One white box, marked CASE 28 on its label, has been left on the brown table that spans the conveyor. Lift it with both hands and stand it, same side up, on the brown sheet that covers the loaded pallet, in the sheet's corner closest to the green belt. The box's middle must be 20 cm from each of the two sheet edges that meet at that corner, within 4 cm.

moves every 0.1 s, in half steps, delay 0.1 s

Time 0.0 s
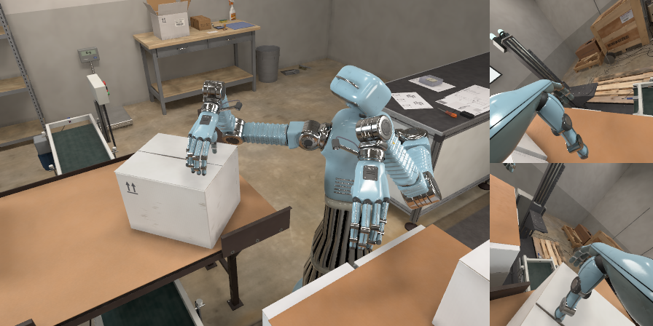C534 R462667500500600500474500403108t516523626i525655627m507655627r489656622l472656603e482682577 L563661410500600500525500597108t516477626i525345627m507345627r489344622l472344603e622670455

hold
R502496500 L502496502
R502486502e499492494 L502486502e496490503
R502474502e498482490 L500474502e495478505
R502464502e498470492 L500462502e495468507
R500454502e498460492 L502454500e493460507
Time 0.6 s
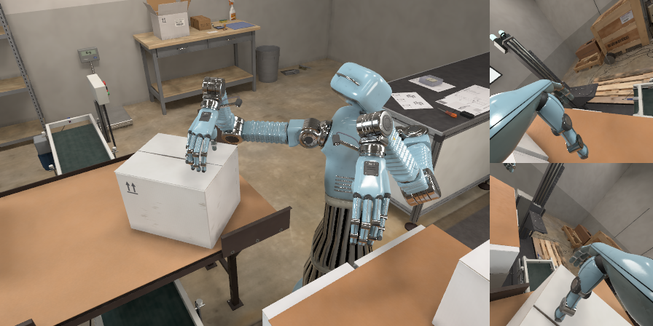C534 R462663500500600500474500403108t516523626i525655627m507655627r489656622l472656603e482680575 L562656410500600500526500597108t516477626i525345627m507345627r489344622l472344603e621668455

R500448500e498456492 L502450500e493454507
R502452500e499456494 L500452502e495456507
R502454500e500456498 L500452502e497458507
R500456502e502458498 L502456500e499458504
R500456500e500460498 L502458500e499458504
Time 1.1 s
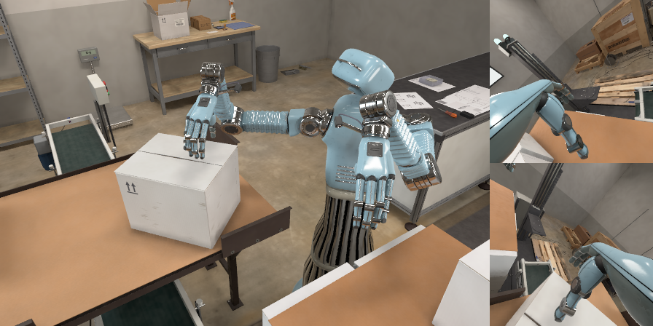C534 R462650500500600500474500403108t516523626i525655627m507655627r489656622l472656603e481668574 L562643410500600500526500597108t516477626i525345627m507345627r489344622l472344603e620656457

R502464500e500468498 L502466500e499466504
R502466500e500468498 L502468500e497470505
R502462500e501464496 L500462500e498466502
R500456500e499460496 L500456500e498458502
R500462502e500466498 L502464500e498466502
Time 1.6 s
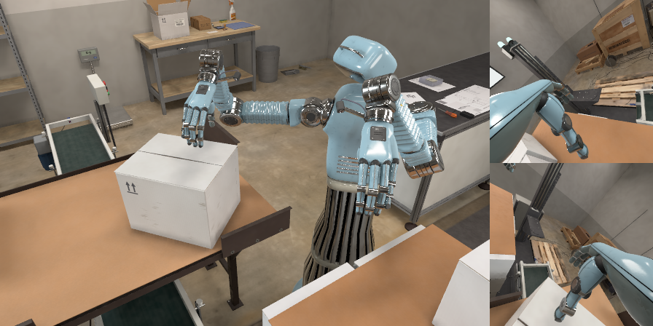C534 R462640500500600500474500403108t516523626i525655627m507655627r489656622l472656603e481658573 L562633410500600500526500597108t516477626i525345627m507345627r489344622l472344603e619645458

R502472502e500474500 L502472500e500474500
R502470500e500472498 L500470500e498472500
R502464500e499468496 L500464502e498468500
R502464500e499466496 L502464502e498468500
R502462500e499464496 L502462500e496466503
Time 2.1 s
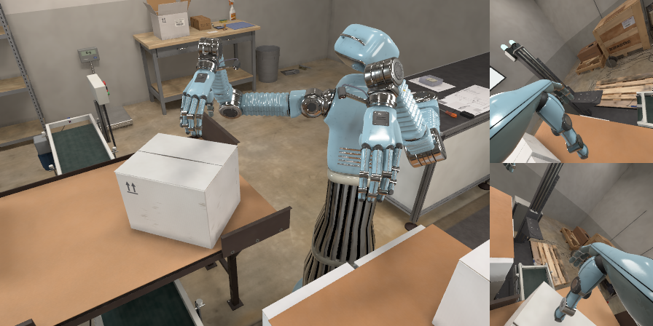C534 R462630500500600500474500403108t516523626i525655627m507655627r489656622l472656603e481649572 L562623410500600500525500597108t516477626i525345627m507345627r489344622l472344603e619636459

R500466500e499470496 L502466500e496470501
R500470500e501472496 L502472500e496474501
R502478500e501482496 L500480500e498482500
L500488502e498490500
Le496502503
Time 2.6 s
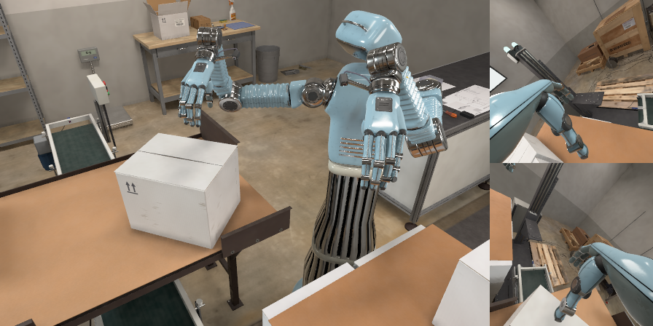C534 R462623500500600500474500403108t516523626i525655627m507655627r489656622l472656603e481641571 L562616410500600500526500597108t516477626i525345627m507345627r489344622l472344603e618629459

L502500500
hold
hold
R502496502
Rt511508502i500506498m500503500
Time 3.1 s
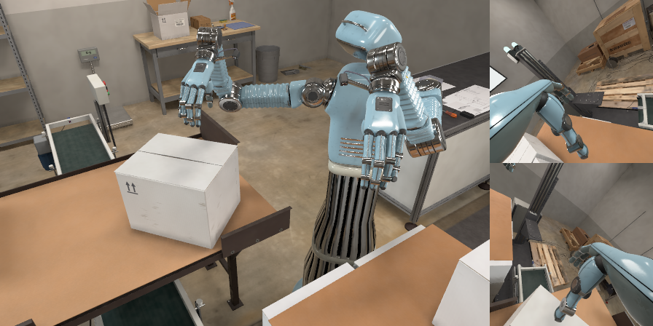C534 R462623500500600500474500403108t516523626i525655627m507655627r489656622l472656603e481641571 L562616410500600500525500597108t516477626i525345627m507345627r489344622l472344603e617629459

Rt542533498i501519490m500512498r499508498l499501499
Rt561563478i502531480m499540488r498520493l495506494
Rt546583452i503533475m498549477r494539478l489515483
Rt499583439i503528471m498540472r493536474l487516480
Rt481552458i502515481m499520478r495520481l489513480
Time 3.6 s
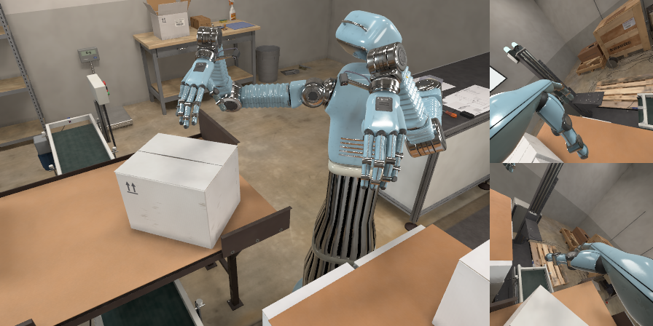C534 R462623500500600500474500403081t585601592i528694602m505704609r484690607l464665593e481641571 L563616410500600500525500597108t516477626i525345627m507345627r489344622l472344603e617629459

Rt482521483i501505491m500507490r498509487l494505492
Rt490506496i500495506m500500499r499504494
Rt497501500i498471525m500482518r500495506l499500499
Rt501498502i496442527m500450530r503467526l503485513
Rt504496504i496439513m500433520r505439527l507459520
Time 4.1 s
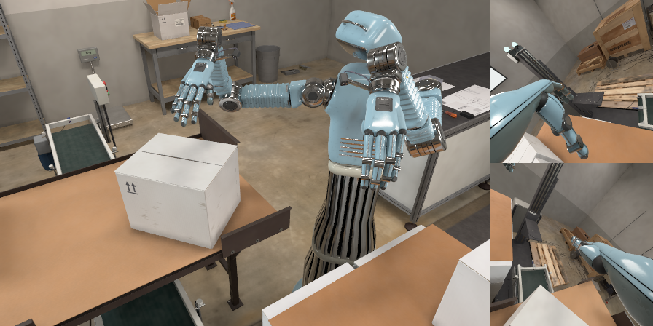C534 R462623500500600500474500403038t562638563i527682609m505702609r481699597l457671586e481641571 L563616410500600500525500597108t516477626i525345627m507345627r489344622l472344603e617629459

Rt504497504i498455497m500442504r504437510l508447513
Rm500467497r502459499l505458499
Rt500499501m500486498r501482498
Rr500491499
Rl501495497
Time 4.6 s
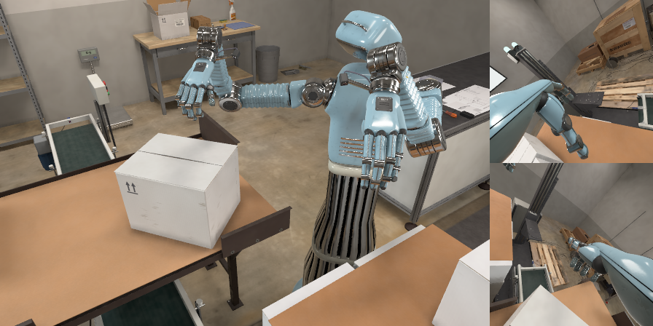C534 R462623500500600500474500403000t566634567i524624612m505630621r486625616l466610600e481641571 L563616410500600500525500597108t516477626i525345627m507345627r489344622l472344603e617629459

Lt511492502i500494498m500497500
Lt542467498i501481490m500488498r499492498l499499499
Lt560437478i502469480m499460488r497480493l495493494
Lt546417452i503467475m498451477r494464481l489485483
Lt500418439i503472471m498460472r494467477l487484480
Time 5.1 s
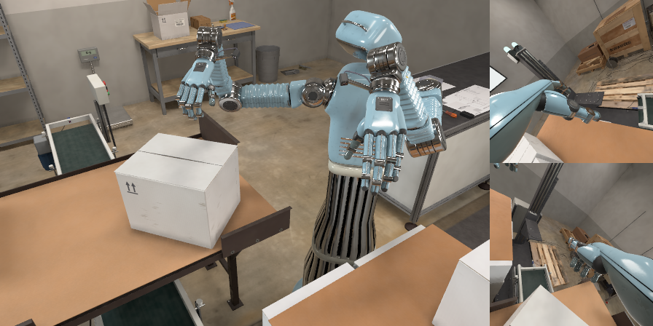C534 R462623500500600500474500403000t566633567i524624612m505630621r486621615l467606597e481641571 L563616410500600500525500597098t573429615i527317612m506313621r486328617l469341600e617629459

Lt482448458i502485481m499480478r496478480l489487481
Lt480477482i501494489m500491487r498490488
Lt487492496r499494492
Lt493496497i500499498r499496493l499498496
R500502498500502498500 Lt497498499r499497496l500500499
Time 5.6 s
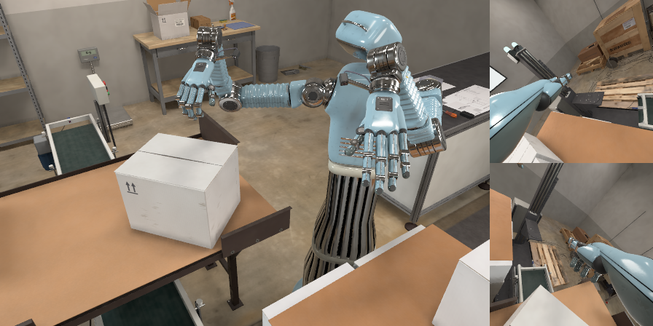C534 R462623500500600500474500403000t566633567i524624612m505630621r486621615l467606597e481641571 L563616410500600500525500597055t561361562i529296587m505282592r481296591l456325579e617629459

R493510495496504489500e502508508 Lt499499499i500501502l500500499
R482522491489510476500e505522515 Li500500501l500500499
R467534490482518463500e506528521 Lt497499500l500500499
R451544491476526452500e511536535 Lt498499500
R433556501472536442500e518544547 Ll499497495
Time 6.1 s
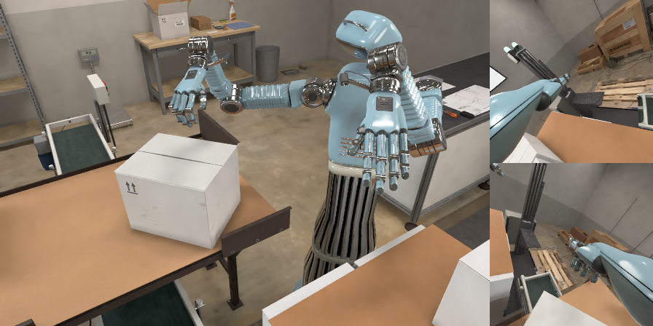C534 R458629497522597489464497407000t566633567i524624612m505630621r486621615l467606597e482644574 L563616410500600500525500597054t558360561i529296587m505282592r480294588l457329584e617629459

R414560519466546433500e524544560 Li500500499
R393566546463556430500e531542571 Lt501500500
R373570577461568430500e536536578 Ll499498496
R361572612460576433500e543532583 Lt499500500l499498496
R360568646459580439500e548522584
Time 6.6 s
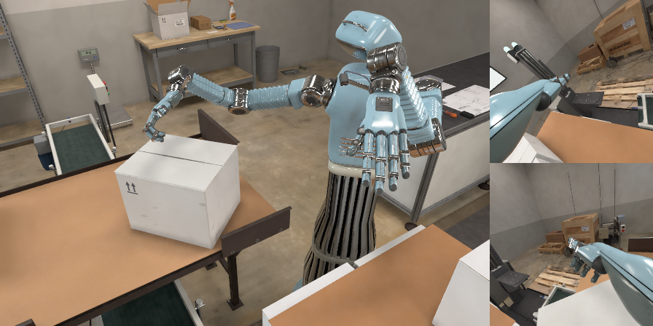C534 R431644507554558440423506436000t566633567i524624612m505630621r486621615l467606597e489655590 L562616410500600500525500597054t559360561i529296586m505282592r480294588l456326580e617629459

R370562673461580449500e551510583 Li500500501
R387550688465576460500e550500576 Ll499498496
R411538687472570471500e546496566
R435524666478558480500e539492553
R458514627483544487500e530492539 Ll500498496
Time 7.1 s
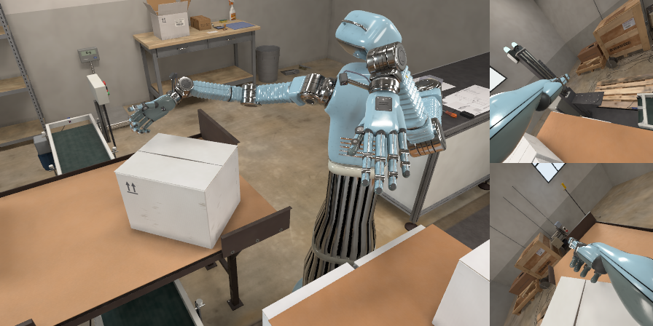C534 R399656553513515402405529492000t566633567i524624612m505630621r486621615l467606597e501657610 L562616410500600500526500597054t557360561i529296587m505282592r480294588l455324577e617629459

R478506576489526494500e519494523
R494500530496512499500e508498511 L500500498
hold
R502500498
hold
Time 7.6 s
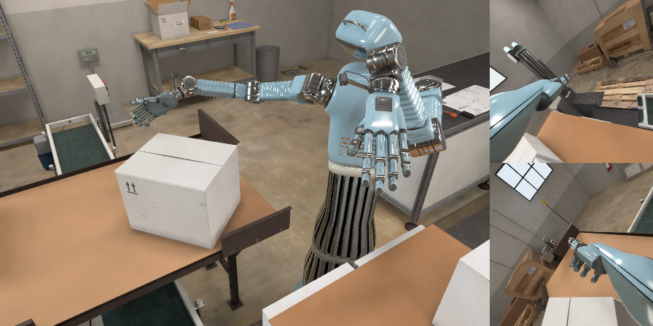C534 R394657567496508400406533506000t566633567i524624612m505630621r486621615l467606597e506656615 L562616410500600500525500597054t557360561i529296587m505282592r480294588l455323574e617629459

L502498502
R502498500
R500506498 L499504506503500504500
R498526498 L492514520508502509500e511508496
R496548499 L485526536513504514500e523512491
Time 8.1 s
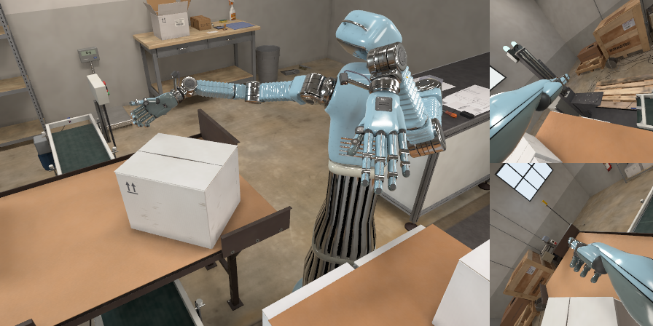C534 R393659567496508400406533506000t566633567i524624612m505630621r486621615l467606597e506656615 L562617411498600502526499597054t557360561i529296587m505282592r480294588l455323574e617629460

R496566499 L479534549520504518500e531518490
R498576498 L477540558523506522500e523522491
R502584500 L475542558525506524500e521532494
R505574497 L473540558525506524500e516532497
R510570498 L475542558525506524500e518540498
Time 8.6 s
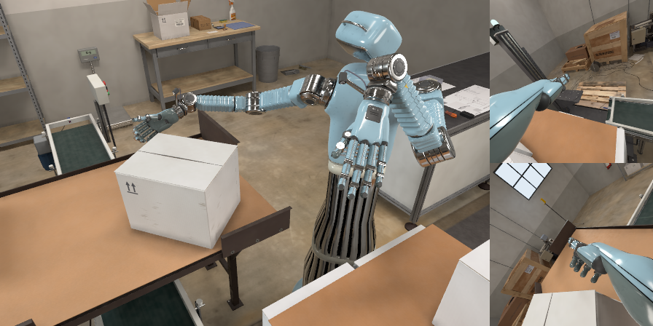C534 R393678567497508400406533506000t566633567i524624612m505630621r486621615l467606597e506666610 L555627426480596520532486594054t557360561i529296587m505282592r480294588l455323574e623635457

R511556496 L475542558523506524500e526538497
R514548497 L475544558525506524500e524542499
R522532500500498498500 L473544560525508524500e527542501
R540514504500496500500 L471544561525508524500e531540500
R554502516502494500500 L473544560525506524500e525548505
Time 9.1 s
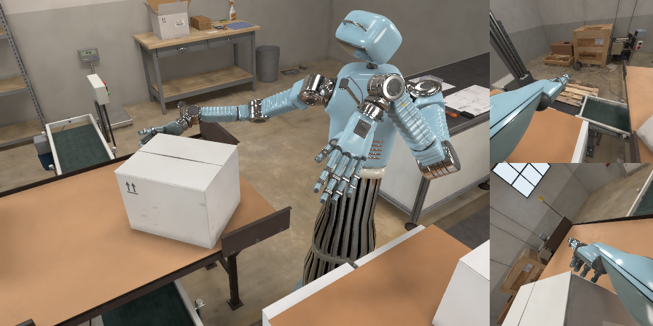C534 R396691566497508400406533505000t566633567i524624612m505630621r486621615l467606597e509674607 L547637442464585540540475588054t557360561i529296587m505282592r480294588l455323574e629646457

R560498527500490500500 L475544560525506524500e509564516
R567498531500486498500l499496500 L475544560523506524500e501576524
R576498532500484498500l498495500 L475544560523506524500
R580498533500484498500l498494500 L475544558523506524500e504574532
R584498532500484498500 L475544558523506524500e518564529
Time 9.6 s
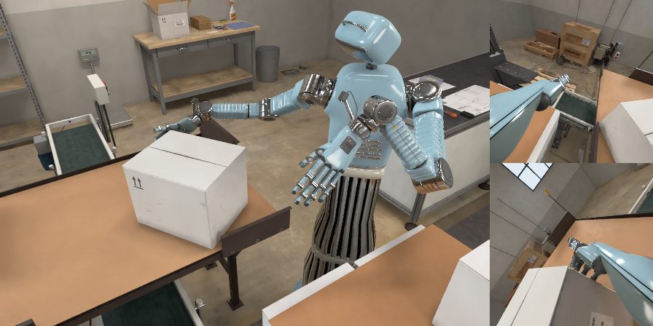C534 R414691573508509401405532496000t566633567i524624612m505630621r486621615l467609598e521677616 L538649461450562560552466578054t557360561i529296587m505282592r480294588l455323574e632663462

R585498528500484498500l498493500 L475546560523506524500e524560530
R584498524499484496500 L475546560523506524500e525558532
R582498522497484496500l498494499 L475546560525506524500e523556534
R580498521498482498500l498495499 L475546558525506524500e524554536
R577498517500482498500 L473546558523506524500e522552540
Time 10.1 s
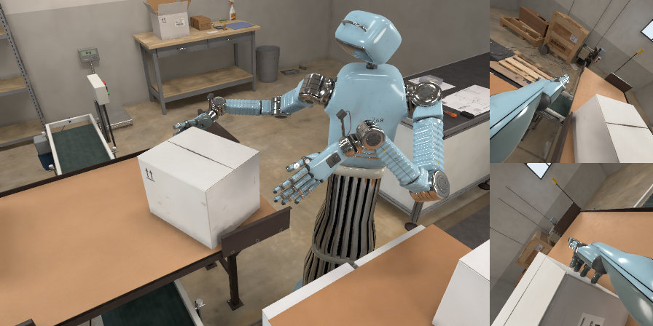C534 R435691581521509403407532483000t566633567i524624612m505630621r486623615l465604597e535678623 L529661478443535575565462567054t557360561i529296587m505282592r480294588l455323574e638679470

R572500514499484496500 L473546560523506524500e520548541
R561500510499486496500r500495500l501501500 L473546560523504524500e517546544
R550498506500488498500m500498500l502503501 L473548558523504522500e515542544
R532498506m500497500r501495500l502504501 L474544554520504520500e510536541
R508498511498494498500m500496500r501496500 L480538545518504517500e510526529
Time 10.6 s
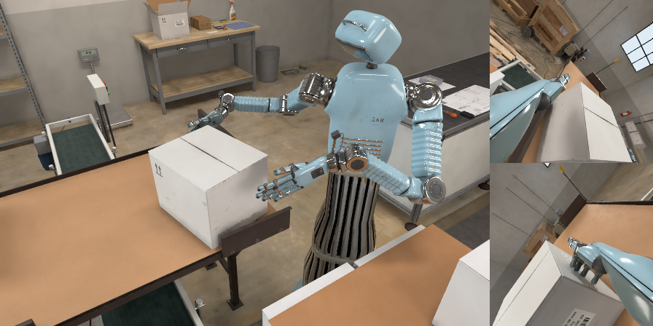C534 R450691585531509405409533474000t566633567i524624612m505632620r486622615l466604598e545677627 L521672495443505582576465555054t557360561i529296587m505282592r480294588l455323574e643692481

R496498511 L488526531513502512500e507512513
R495498505r500499500 L494514511
Rm500501500r499501500
Rr499502500 L500502500500500500500
Rr500502500 L502500500
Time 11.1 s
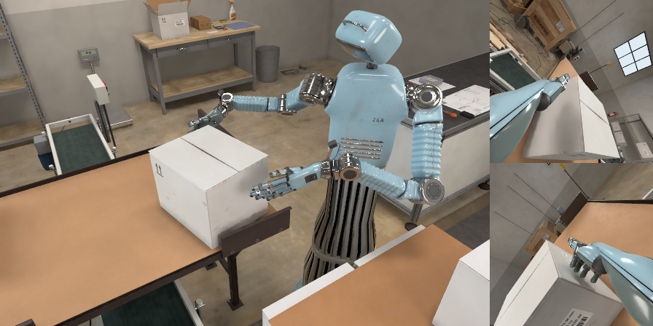C534 R450691587533508406410533471000t566633567i524624612m505628620r486619615l467606598e543677627 L519676501444495583579466551054t557360561i529296587m505282592r480294588l455323574e644696485

hold
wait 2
Rt500501499i500506502m500504502
Rt497503497i501537505m500525506r499510504l499504502
Rt497504496i503561495m500557498r498541505l497522506
Rt495504495i504560478m500567483r496564493l493546499
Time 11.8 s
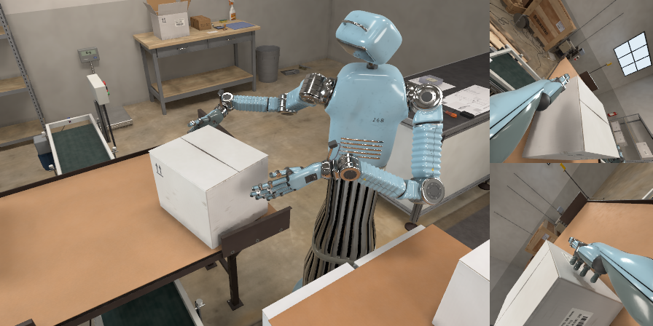C534 R450691587533508406410533471000t564635565i525650619m505648626r486629618l466609600e543677627 L519676501444495583579466551054t557360561i529296587m505282592r480294588l455323574e644696485

Rt494504496i503535477m500550474r495564471l491556482
Rt494503498i501515483m500526477r497539470l493541475
Ri500507491m500511487r498517481l496519481
Ri500505493m500506492r499505493l499507491
R502500500m500504494 L500500502
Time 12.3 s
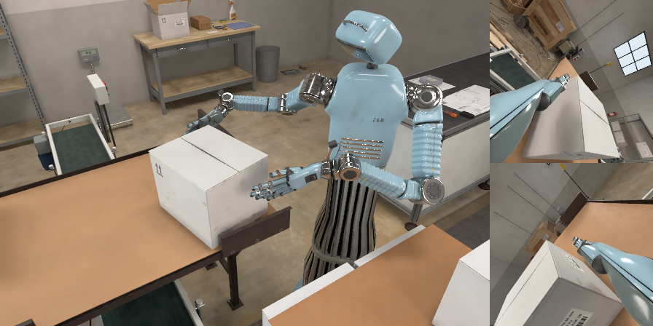C534 R450691587533508406410533472052t557640561i529702590m505715596r480705589l456674579e543677627 L519676501444495583579466551054t557360561i529296587m505282592r480294588l455323574e644696485

R511496506500494500500 L500506510
R525492513500486500500i500500499 L498514521500498500500
R536490515500480500500 L495522534500496500500
R537488513500474500500 L488528543500496500500
R516488487500478500500 L483530546500496500500
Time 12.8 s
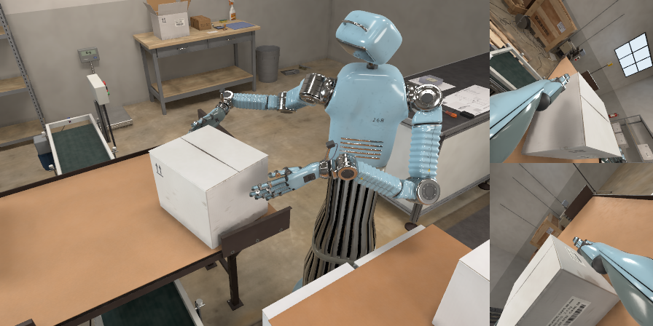C534 R456690590543508410414533461054t557640561i529704587m505718591r480706588l456676577e542675628 L518679506443495582578467553054t557360561i529296587m505282592r480294588l455323574e643699490

R489494457500488500500 L476528544
R472498444 L473524536
R467498447 L473518528
R471498457 L480512522
R478498470 L485510517
